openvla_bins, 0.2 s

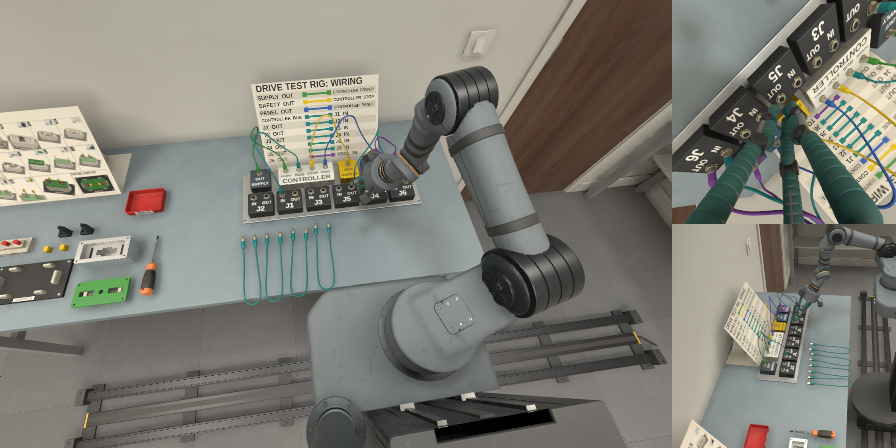R 72 -136 984, -35 2 94, -93 12 -35, 17. Base. Head -8 62. Camera 906, 0 -47 -88

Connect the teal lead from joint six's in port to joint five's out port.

121 124 136 136 116 129 0 128 128 128 128 128
